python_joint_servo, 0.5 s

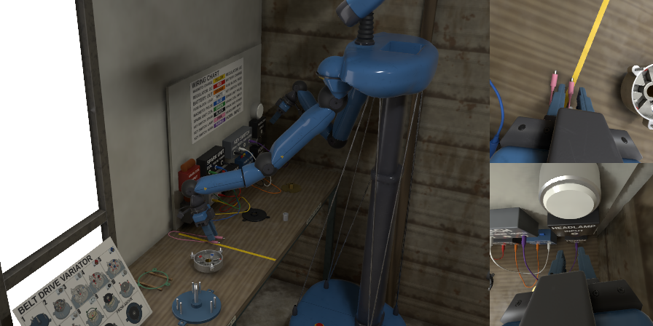R joints 19 11 125 16 -103 -19, 541 -315 275, 57 8 -82, 14 -99 0, 26. L joints 31 37 42 -7 -101 161, 470 480 37, -38 -9 -92, -21 98 -1, 26. Torso joints 763. Base. Camera -502 2209 1256, 39 -82 -41, -90 -43 1
right.servo_j([0.338, 0.190, 2.175, 0.278, -1.798, -0.339])
right.gripper.move(0.026)
left.servo_j([0.540, 0.644, 0.739, -0.123, -1.763, 2.812])
left.gripper.move(0.026)
torso.move(0.763)
base.move(0.000, 0.000, 0.000)

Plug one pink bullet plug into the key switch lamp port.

right.servo_j([0.338, 0.189, 2.176, 0.278, -1.799, -0.339])
left.servo_j([0.541, 0.674, 0.626, -0.122, -1.680, 2.828])
